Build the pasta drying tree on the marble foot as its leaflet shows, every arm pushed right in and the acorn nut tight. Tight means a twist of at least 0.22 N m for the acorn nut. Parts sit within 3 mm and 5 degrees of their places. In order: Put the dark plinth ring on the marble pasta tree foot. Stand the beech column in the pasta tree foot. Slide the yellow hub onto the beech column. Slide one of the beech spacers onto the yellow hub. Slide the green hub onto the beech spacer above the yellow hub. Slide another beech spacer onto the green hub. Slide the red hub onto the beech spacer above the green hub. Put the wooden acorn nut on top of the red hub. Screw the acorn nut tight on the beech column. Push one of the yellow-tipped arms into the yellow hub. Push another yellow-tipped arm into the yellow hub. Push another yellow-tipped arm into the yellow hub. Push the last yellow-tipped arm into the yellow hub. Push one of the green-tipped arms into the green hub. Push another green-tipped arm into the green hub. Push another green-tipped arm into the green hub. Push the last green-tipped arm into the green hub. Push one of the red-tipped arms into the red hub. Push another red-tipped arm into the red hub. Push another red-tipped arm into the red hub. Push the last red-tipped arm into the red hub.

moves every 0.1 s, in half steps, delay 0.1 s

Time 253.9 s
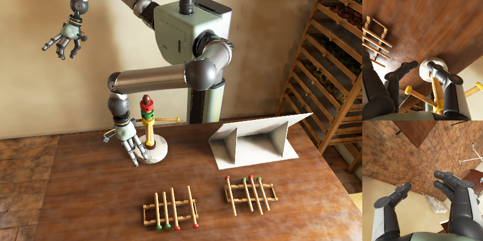C543 R367660532462587469456453424048t500466645i523532646m500531647r477602629e398595628 L450711425501600500426500567018t500519645i523397629m500483646r477398629e520615420

L552552412498440502500
L559554415498440500500
L563556416500442500500
L567556417500446500500
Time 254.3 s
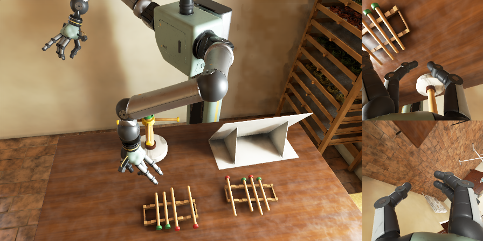C543 R367659532461587469456453424048t500466645i523532646m500531647r477602629e398595628 L461723406500600500404500528018t500519645i523397629m500483646r477398629e529622417

L569554423498452500500
L564550432498460500500
L556544444498468500500
L543532459498476500500
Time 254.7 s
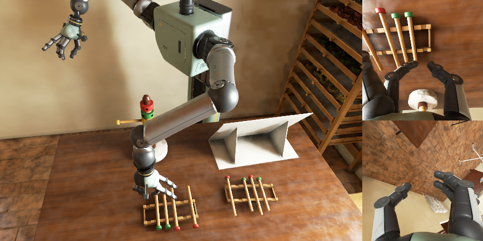C543 R367659532461587469456453424048t500466645i523532646m500531647r477602629e398595628 L475735390500600500400500494018t500519645i523397629m500483646r477398629e536630416

L528518476498488500500
L513506491
L504500499500498500500
hold
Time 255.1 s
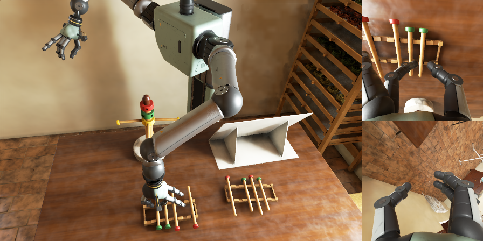C543 R367659532461587469456453424048t500466645i523532646m500531647r477602629e398595628 L480739385500600500401500486018t500519645i523397629m500483646r477398629e538632415

hold
hold
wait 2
L499496504
hold
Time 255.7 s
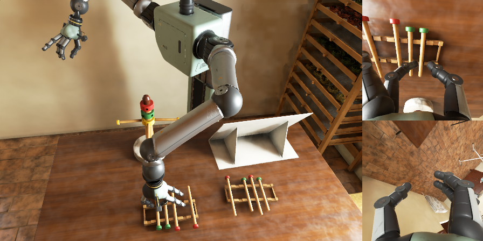C543 R367659532461587469456453424048t500466645i523532646m500531647r477602629e398595628 L479738385500600500401500485018t500519645i523397629m500483646r477398629e538632415

hold
hold
L501516504
L503532504
L505538503
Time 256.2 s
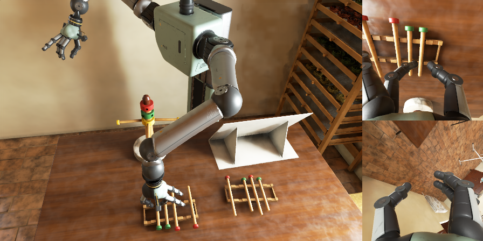C543 R367659532461587469456453424048t500466645i523532646m500531647r477602629e398595628 L479741386500600500401500485018t500519645i523397629m500483646r477398629e537633415

L503538504
L503534504
L501530504e484512503
L500528502
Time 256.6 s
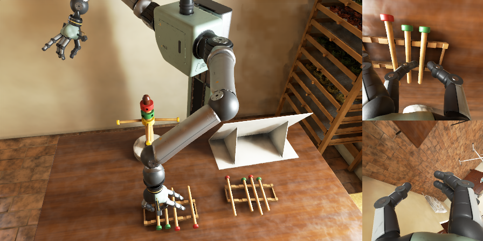C543 R367659532461587469456453424048t500466645i523532646m500531647r477602629e398595628 L480749386500600500401500485018t500519645i523397629m500483646r477398629e535637415

L500524502
L502514502
hold
hold
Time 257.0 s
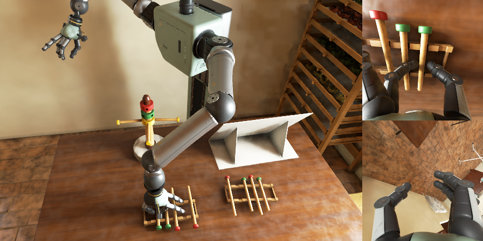C543 R367659532461587469456453424048t500466645i523532646m500531647r477602629e398595628 L480753386500600500401500485018t500519645i523397629m500483646r477398629e534639416

Lm500499501
Lt500498500m500500501
Lt500494500m500504501
Lm500505500
Lt500494500m500506500
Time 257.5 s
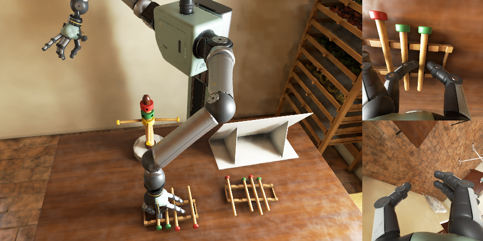C543 R367659532461587469456453424048t500466645i523532646m500531647r477602629e398595628 L480753386500600500401500485014t500516645i523397629m500485647r477398629e534639415

Lt500494500m500506500
Lt500498499m500504499
Lt500494497i500503503m500510495r500502502
Lt500491495i500506505m500516492r500504504
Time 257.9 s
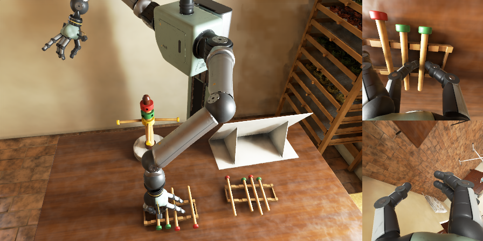C543 R367659532461587469456453424048t500466645i523532646m500531647r477602629e398595628 L480753386500600500401500485008t500513646i523397629m500487648r477398629e534639416

Lt500489495m500517492r500506505
L500498502i500506505r500506505
Li500506505r500506505
Li500507505r500506505
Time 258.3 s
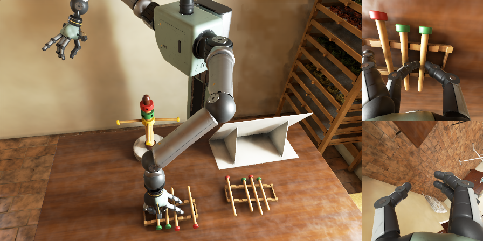C543 R367659532461587469456453424048t500466645i523532646m500531647r477602629e398595628 L480753386500600500401500485006t500512645i523404634m500488647r477403634e534639416

L500494502i500507505r500507505
L500482502r500507504
L500466502i500505503r500506504
L503456504r500506504
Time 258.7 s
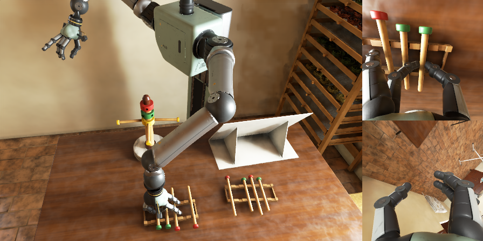C543 R367659532461587469456453424048t500466645i523532646m500531647r477602629e398595628 L480751386500600500401500485006t500512645i523411640m500488647r477412640e535637415

L503454504r500507504
L502458502i500503502r500503502
L500464502
L500478502i500503501r500501500
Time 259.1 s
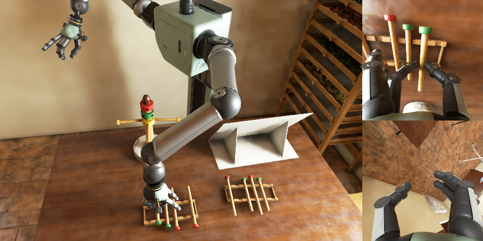C543 R367659532461587469456453424048t500466645i523532646m500531647r477602629e398595628 L480742386500600500401500485006t500512645i523415642m500488647r477417643e538633415

Li500501500r500500499
L502498502
Li500503501r500503501
L498494502500502500500r500505502
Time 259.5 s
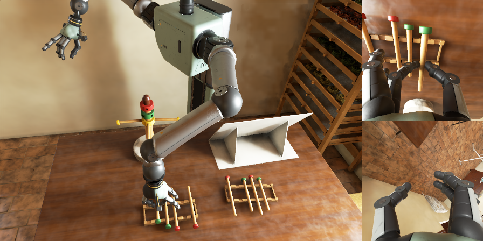C543 R367659532461587469456453424048t500466645i523532646m500531647r477602629e398595628 L480740386500600500401500485006t500512645i523417643m500488647r477417643e538632415

L487480507500506500500
L470462512500508500500i500503501
L451440520500514500500
L438426526500520500500
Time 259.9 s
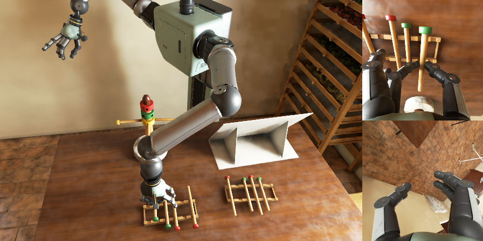C543 R367659532461587469456453424048t500466645i523532646m500531647r477602629e398595628 L475735387500600500401500490006t500512645i523421644m500488647r477422645e535629416

L433418534500526500500e447456510
L432416540500528500500e448450514
L434414548500532500500
L435418555500532500500
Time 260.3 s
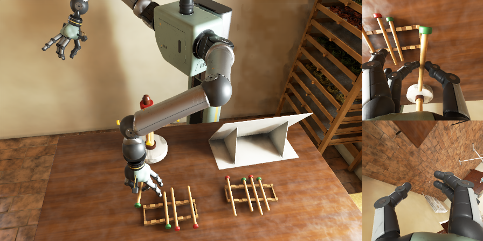C543 R367660532461587469456453424048t500466645i523532646m500531647r477602629e398595628 L460718395500600500400500510006t500512645i523422645m500488647r477422645e525619418

L441422563500534500500
L445426572500534500500
L453436585500534500500e459446528
L464448595500534500500e465446529
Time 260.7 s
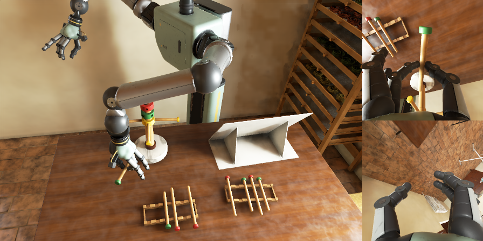C543 R367659532461587469456453424048t500466645i523532646m500531647r477602629e398595628 L447701409500600500406500534006t500512645i523422645m500488647r477422645e517608423

L477460602500532500500
L487472609502528500500e480468520
L498486604502524500500e483468520
L507494598502522500500e487476515
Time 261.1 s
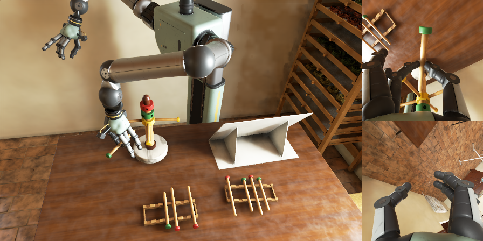C543 R367659532462587469456453424048t500466645i523532646m500531647r477602629e398595628 L443694431500600499416500555006t500512645i523422645m500488647r477422645e514600428

L511500577502516500500
L511504555500510500500
L507504527
hold
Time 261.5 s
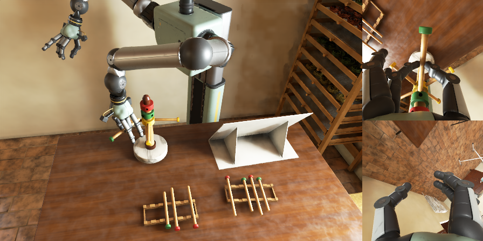C543 R367660532462587469456453424048t500466645i523532646m500531647r477602629e398595628 L444694446500600499423501563006t500512645i523422645m500488647r477422645e512598429

L502498502502500500500
hold
hold
hold
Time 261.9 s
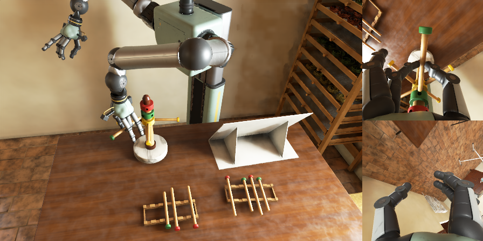C543 R367660532462587469456453424048t500466645i523532646m500531647r477602629e398595628 L444694447500600500423500563006t500512645i523422645m500488647r477422645e512598429

hold
L504500499
L504500497
hold
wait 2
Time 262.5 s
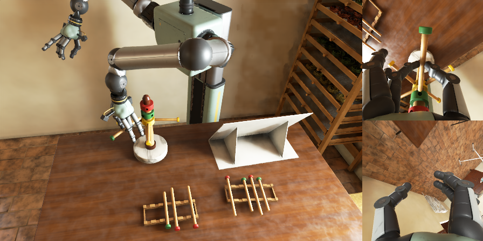C543 R367659532462587469456453424048t500466645i523532646m500531647r477602629e398595628 L444695446500600500423500563006t500512645i523422645m500488647r477422645e512599429

L510498508
L515498513
L512498510
hold
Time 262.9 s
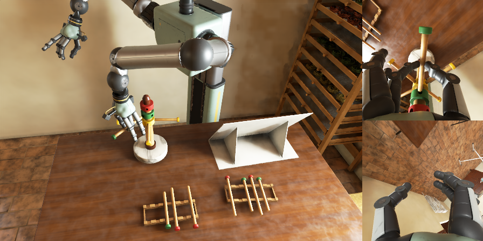C543 R367659532462587469456453424048t500466645i523532646m500531647r477602629e398595628 L446694448500600500423500563006t500512645i523422645m500488647r477422645e513598428

hold
hold
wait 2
L503498506
L506498509
